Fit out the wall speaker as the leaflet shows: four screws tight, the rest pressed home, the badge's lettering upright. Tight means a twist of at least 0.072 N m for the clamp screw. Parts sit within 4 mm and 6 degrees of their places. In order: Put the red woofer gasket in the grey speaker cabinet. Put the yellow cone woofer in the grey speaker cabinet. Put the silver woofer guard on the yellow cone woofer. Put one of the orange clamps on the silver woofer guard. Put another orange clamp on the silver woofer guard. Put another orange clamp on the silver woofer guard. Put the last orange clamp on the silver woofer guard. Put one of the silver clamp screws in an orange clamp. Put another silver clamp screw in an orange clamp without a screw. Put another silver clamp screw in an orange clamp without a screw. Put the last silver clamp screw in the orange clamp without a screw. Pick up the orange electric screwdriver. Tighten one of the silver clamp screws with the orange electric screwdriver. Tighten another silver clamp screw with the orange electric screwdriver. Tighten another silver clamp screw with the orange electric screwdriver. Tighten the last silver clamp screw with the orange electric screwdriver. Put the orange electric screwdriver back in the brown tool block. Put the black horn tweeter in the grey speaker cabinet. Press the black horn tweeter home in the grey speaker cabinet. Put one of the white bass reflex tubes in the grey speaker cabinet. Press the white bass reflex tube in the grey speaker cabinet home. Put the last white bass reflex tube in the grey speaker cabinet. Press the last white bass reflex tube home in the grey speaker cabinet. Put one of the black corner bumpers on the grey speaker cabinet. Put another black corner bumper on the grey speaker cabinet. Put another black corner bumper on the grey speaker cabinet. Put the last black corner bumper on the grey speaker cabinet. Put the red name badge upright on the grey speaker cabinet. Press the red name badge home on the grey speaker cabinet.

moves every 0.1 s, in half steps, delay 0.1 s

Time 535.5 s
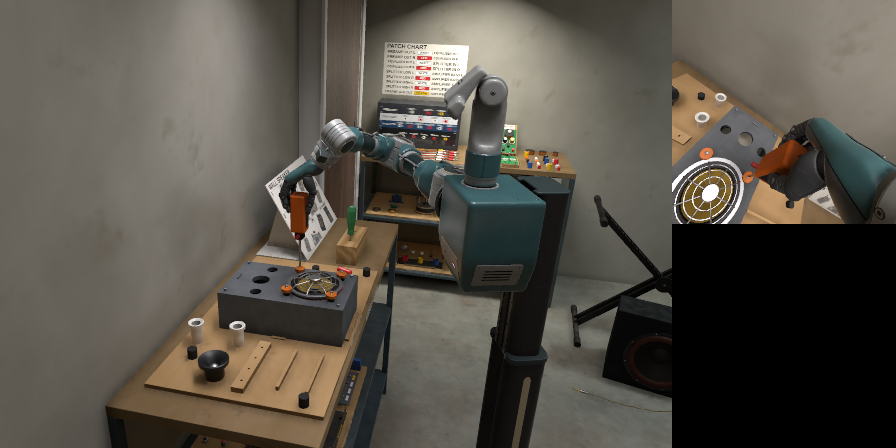C522 R478623594502600498402502520036t520522625i521573625m503573625r486570621l472569609e549598654

R507492495499468502500
R507490495500472500500t504532488m501492497
R505488497500476500500t500531489m501493498r501497499
R504484498500480500500
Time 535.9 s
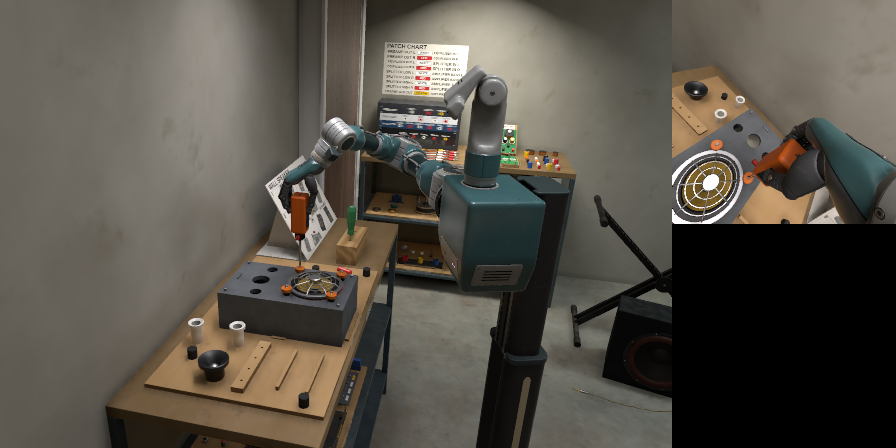C522 R479623593502600498400502496034t527523624i519574625m502570625r487568621l472569609e554599655

R504486498t495530489r500497500
R501490498498496499500t494530490i502478494m501494498
R501492498t492530490
Rt492530490r501497499
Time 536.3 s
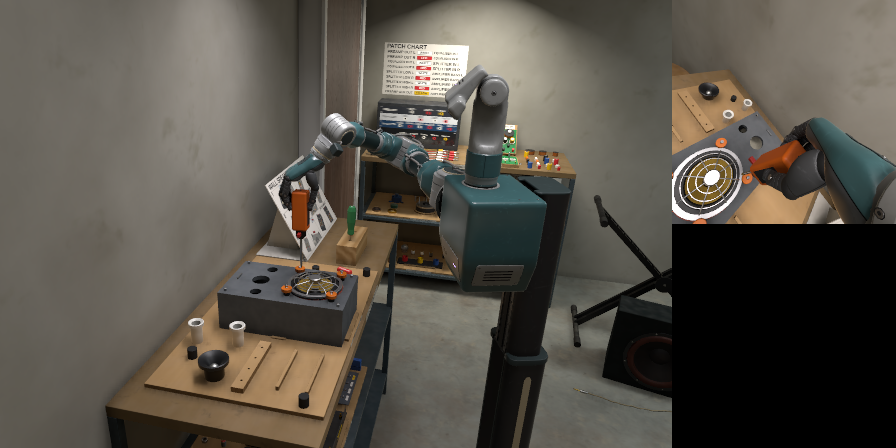C522 R479620593502600498401502487034t526523624i519574625m502570625r487566621l472569609e555599655

hold
Rt494531489i500479494r501495499
R502498497
R502498497500498500500t494532489m501492497
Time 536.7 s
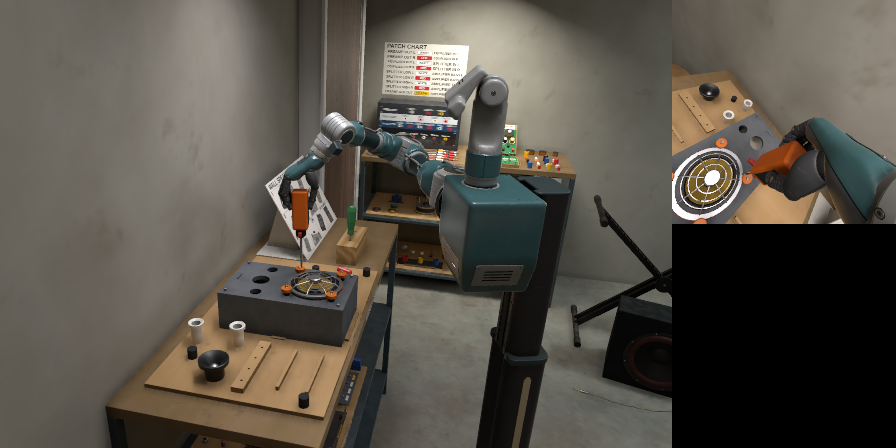C522 R479620593502600498401502487035t522522624i520573625m503571625r488568621l472569609e555599655

R502498494
R500498484502500501500
R496496469t495532489i500480495r501493498
R489494443506500502500e445490482
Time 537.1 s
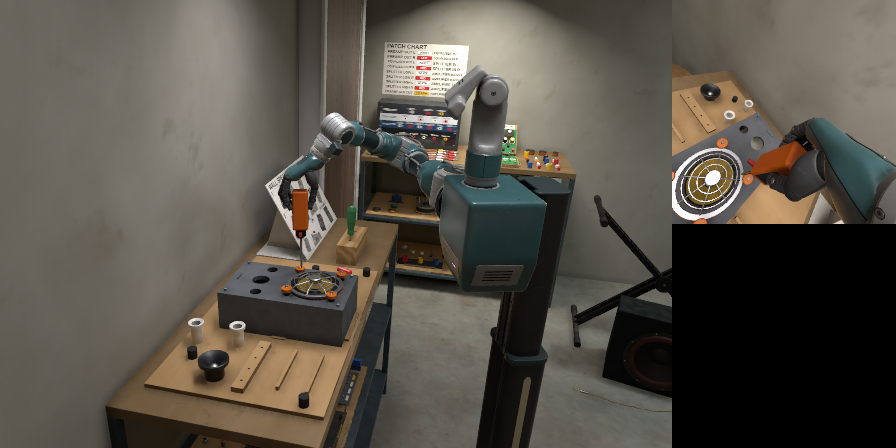C522 R479620592502600498401502486035t519522625i520573625m503571625r488569622l472569609e554599655

R484492421507502501500e418480468
R480490405509502502500
R482490404509502502500t496533489i500482495
R486490418508500503500
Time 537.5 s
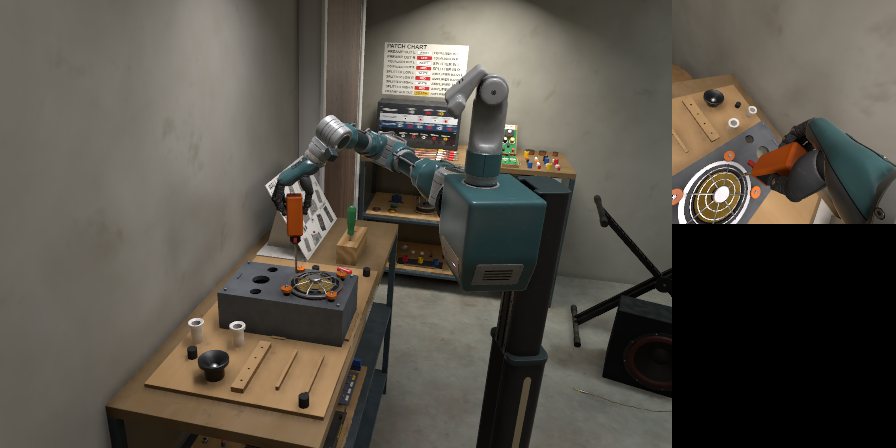C522 R475619579501600502401502488036t517521625i521572625m503571625r488570622l472569609e539596649

R491490434506500502500
R494496459
R499502476
R500504490
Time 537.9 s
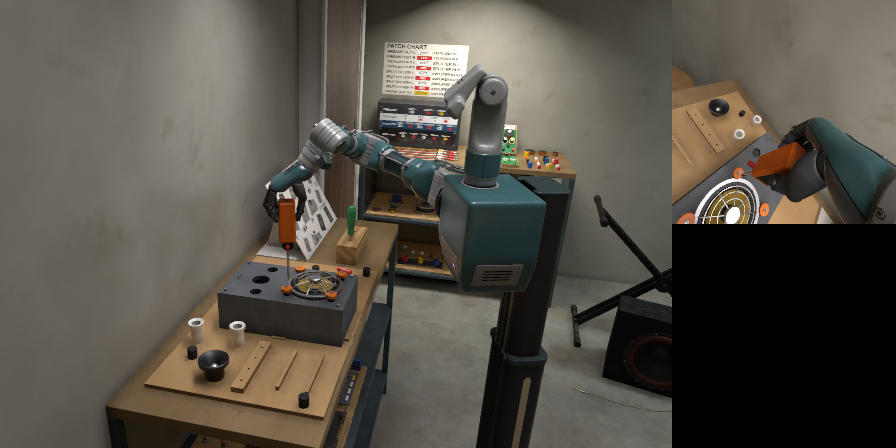C522 R472618566500600506401501488036t516521625i521572625m503572625r488570622l472569609e525593640

R504500495502500501500
R502498497
hold
Rt496533488m501492497r501492497
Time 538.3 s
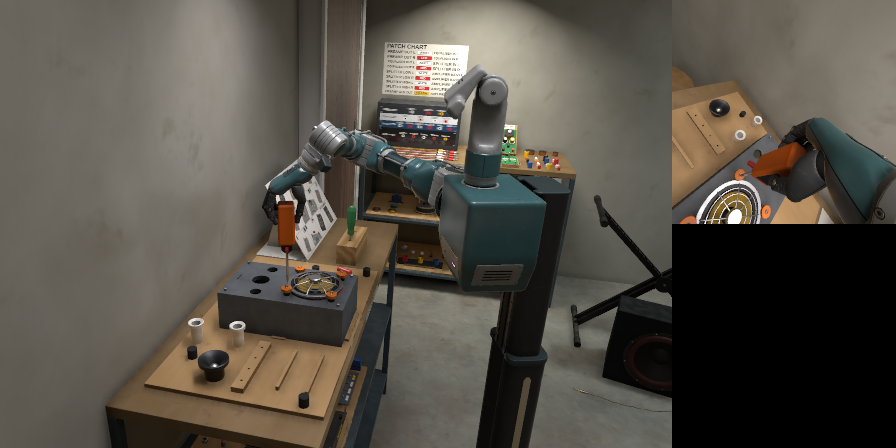C522 R472619565500600507401501488036t516521625i521572625m503572625r488570622l472569609e524593640

R501500498
R500502500
R497502500
Rt500534489i499484496m501491498r501492498
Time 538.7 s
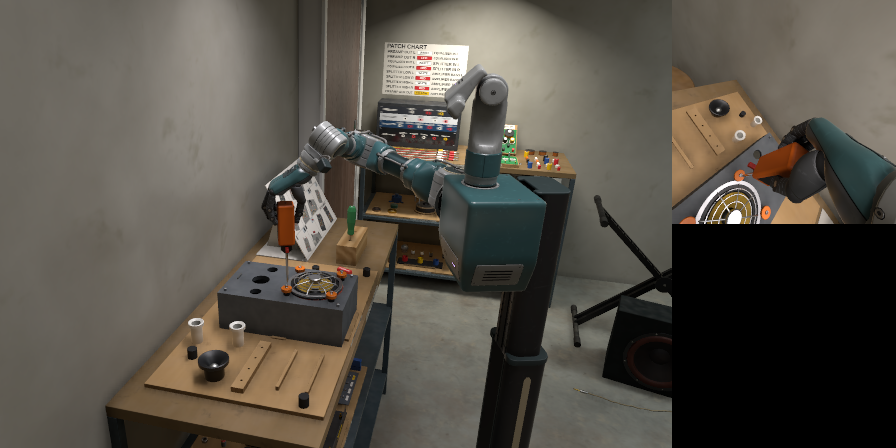C522 R472620565500600507401501488036t513520624i521571625m504572625r488572621l472569609e524594640

hold
hold
R507498495t502534489
R508500493500500503500
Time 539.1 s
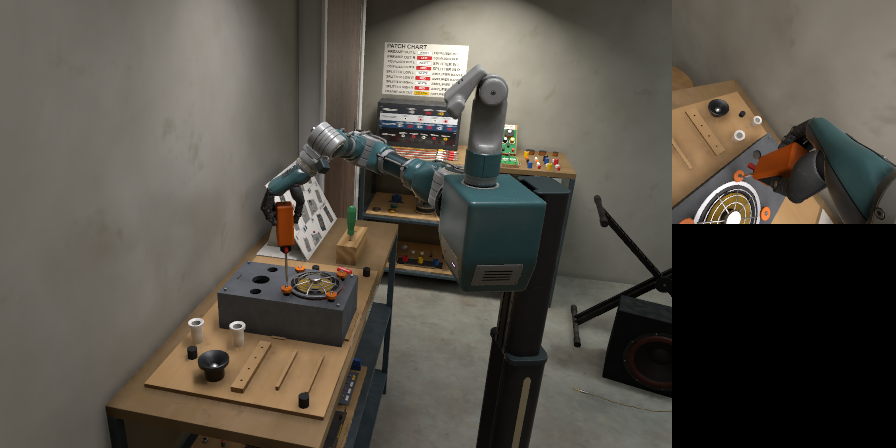C522 R471620565500600507401501488036t512520624i521571625m504572626r488572622l472569609e524594640

R507500491502500504500
R506498492
hold
hold
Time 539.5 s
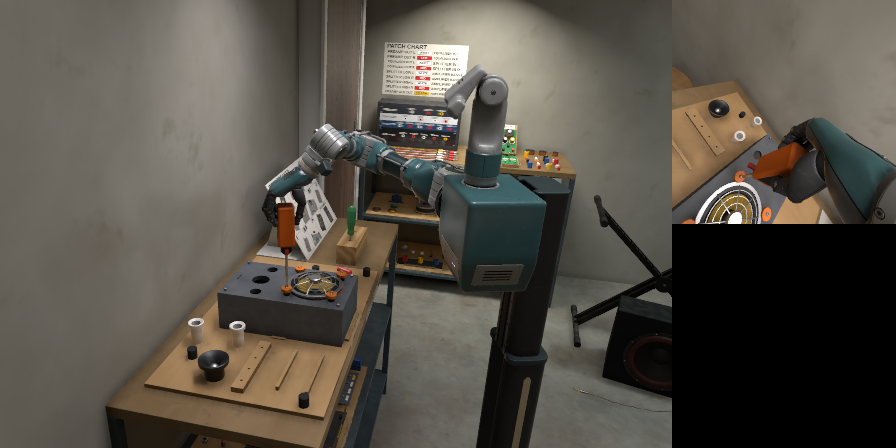C522 R472621564498600507401499488036t513520624i521571625m504572626r488572622l472569609e523594639

Rt503534489
hold
hold
R502502497
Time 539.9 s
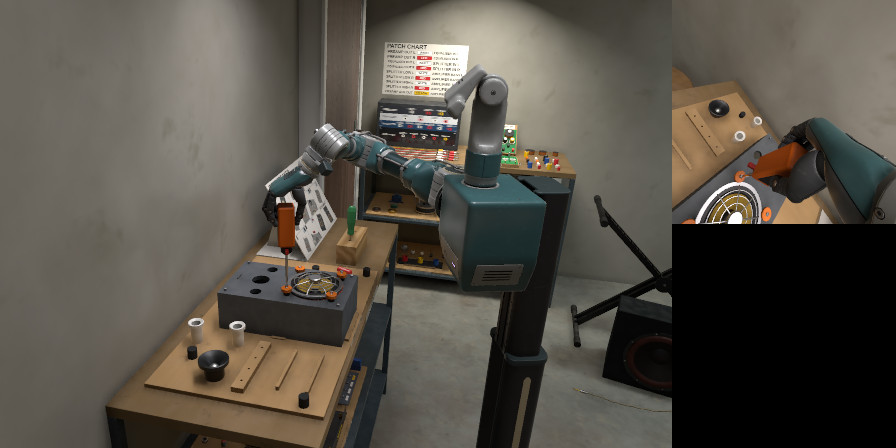C522 R472620564498600507401499488036t514520624i521571625m504572626r488571621l472569609e523594639

R500506497
hold
hold
hold
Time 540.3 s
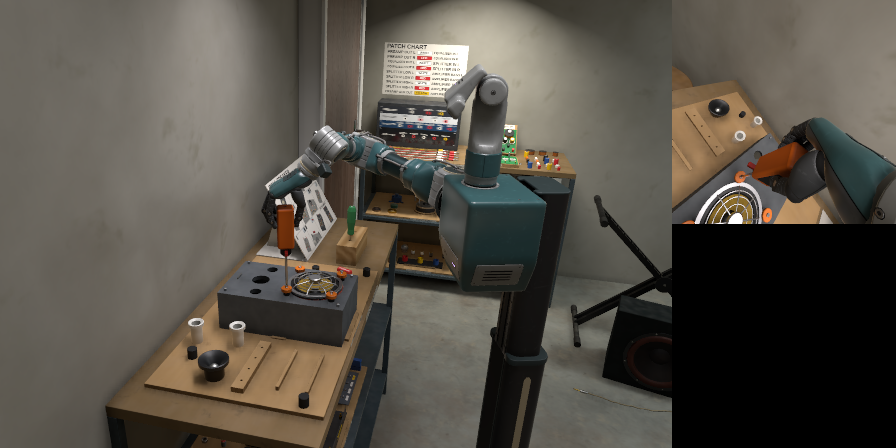C522 R472622564498600508401499488036t514520624i521571625m504572626r488571621l472569609e523594639

R504500498
R503504500
R501508498
R501510498t503534489
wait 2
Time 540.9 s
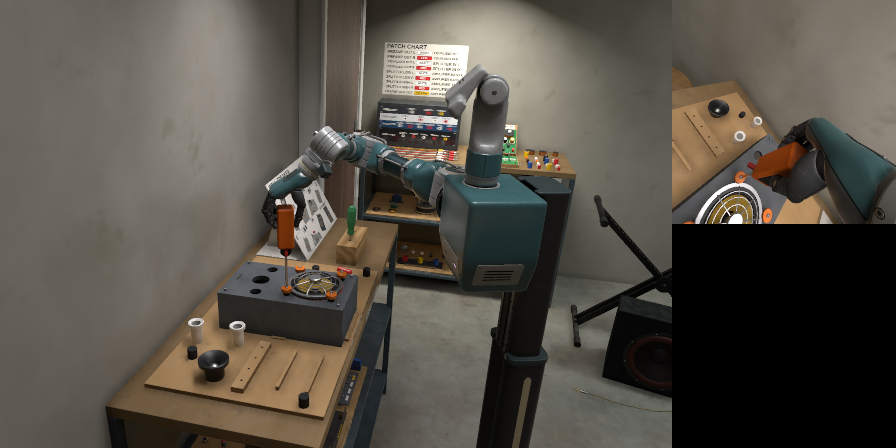C522 R472622564498600507401499488036t514520624i521571625m504572626r488571621l472569609e523595639

hold
R501510498
hold
hold
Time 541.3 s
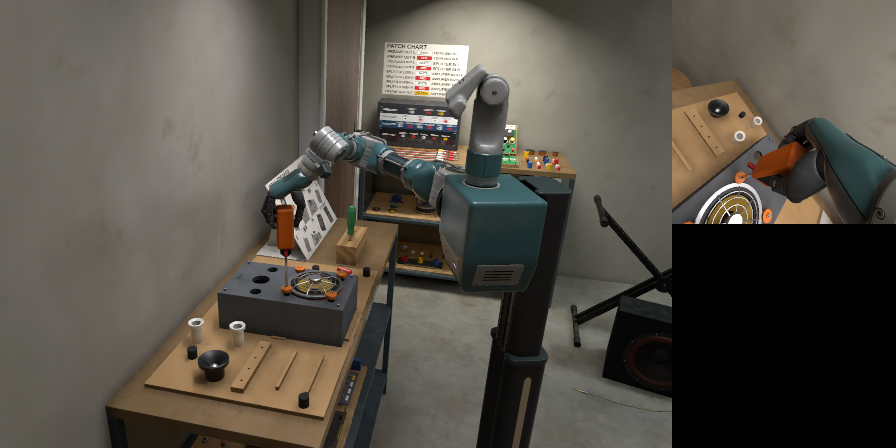C522 R471622564498600507401499488036t515520624i521571625m504572626r488571621l472569609e523595639

hold
hold
hold
R503510500
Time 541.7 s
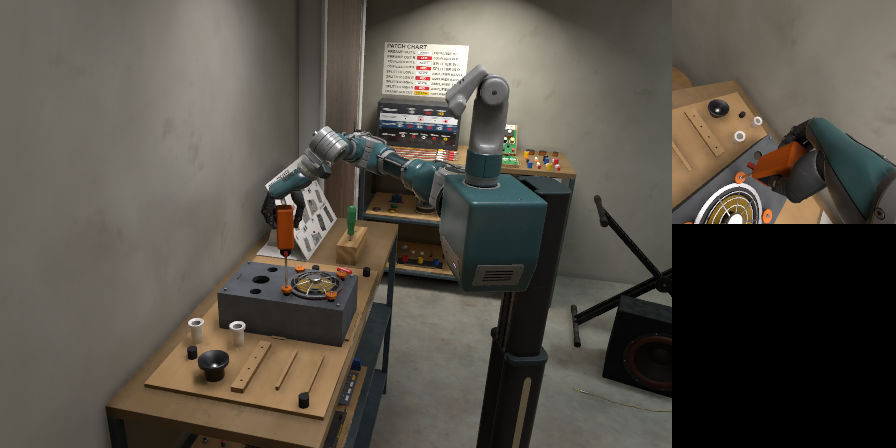C522 R471622564498600507401499488036t515520624i521571625m504572626r488571621l472569609e523595639

hold
R503510500
hold
R501510498
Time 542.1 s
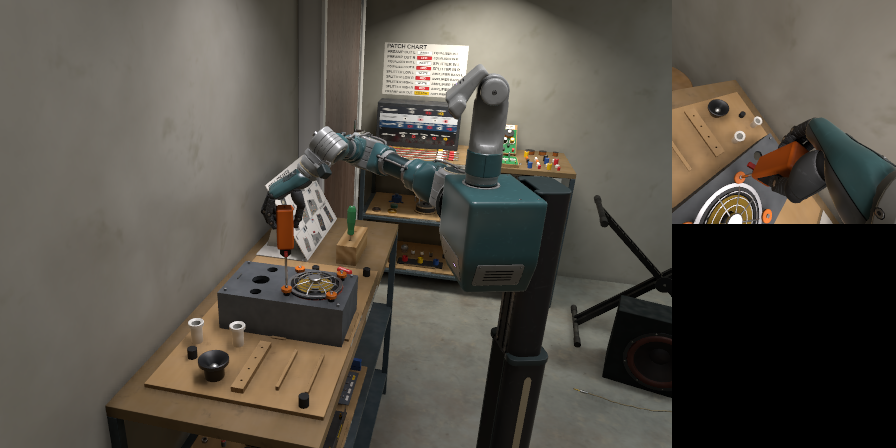C522 R471622564498600507401499488036t515520624i521571625m504572626r488571621l472569609e523595640

R501512498
hold
hold
R506512499
